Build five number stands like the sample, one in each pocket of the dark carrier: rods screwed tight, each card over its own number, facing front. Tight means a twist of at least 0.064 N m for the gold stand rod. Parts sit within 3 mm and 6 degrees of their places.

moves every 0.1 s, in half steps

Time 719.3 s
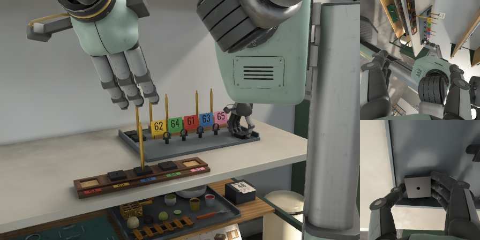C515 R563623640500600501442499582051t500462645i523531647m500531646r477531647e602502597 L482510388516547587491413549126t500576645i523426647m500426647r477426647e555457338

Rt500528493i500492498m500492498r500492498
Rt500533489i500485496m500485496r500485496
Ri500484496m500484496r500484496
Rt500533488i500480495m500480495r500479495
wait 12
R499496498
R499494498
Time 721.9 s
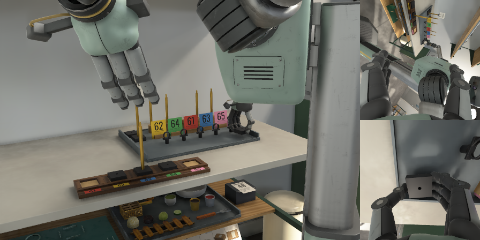C515 R563618640500600501442499582046t500467644i523531646m500531646r477530647e604502596 L482510388516547587491413549126t500576645i523426647m500426647r477426647e555457338

R500490500
R500486500
R498484496
R497486493
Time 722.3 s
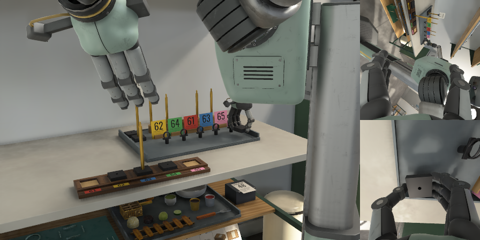C515 R563616639500600501442499582046t500467644i523531646m500531646r477530647e605501595 L482510388516547587491413549126t500576645i523426647m500426647r477426647e555457338

R494490487501496502500
R490492483501492502500
R486494478500488500500
R482496475500486500500
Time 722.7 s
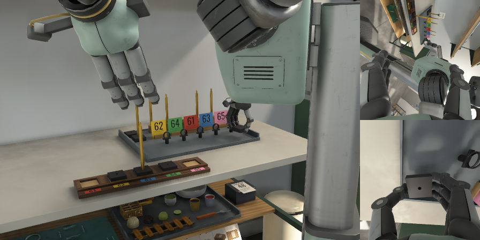C515 R560615636499600501437498578046t500467644i523531646m500531646r477530647e607501595 L482510388516547587491413549126t500576645i523426647m500426647r477426647e555457338

R482496473500486500500
R481496471500488500500
R481496471500488500500
R480496474500486500500
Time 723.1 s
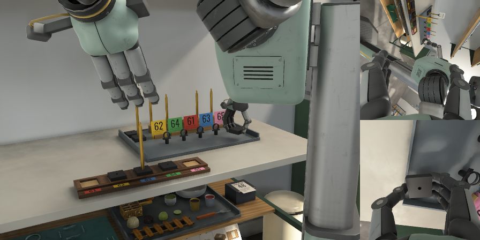C515 R556615630499600501430498571046t500467644i523531646m500531646r477530647e607500595 L482510388516547587491413549126t500576645i523426647m500426647r477426647e555457338

R480496474500486500500
R481496471500486500500
R483496472500486500500
R483498472500486500500
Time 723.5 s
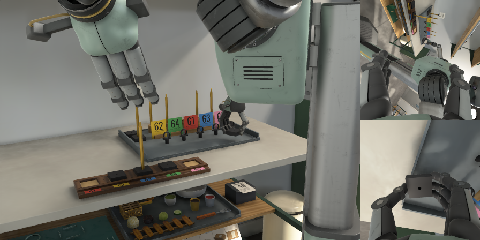C515 R552615625499600501422498563046t500467644i523531646m500531646r477530647e606500595 L482510388516547587491413549126t500576645i523426647m500426647r477426647e555457338

R483498470500486500500
R483498472500486500500
R482496473500486500500
R481496471500486500500
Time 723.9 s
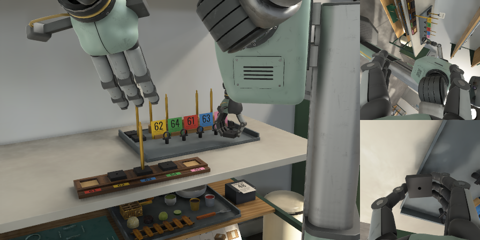C515 R548615619499600501416498555046t500467644i523531646m500531646r477530647e605500596 L482510388516547587491413549126t500576645i523426647m500426647r477426647e555457338

R482496473500488500500
R482496473500488500500
R482496473500486500500e495506502
R481496471500486500500
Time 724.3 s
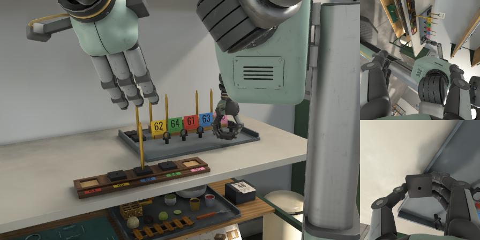C515 R544615613499600501411499546046t500467644i523531646m500530646r477530647e603500597 L482510388516547587491413549126t500576645i523426647m500426647r477426647e555457338

R480496474500486500500
R482496473500486500500
R482498473500486500500
R482498473500486500500
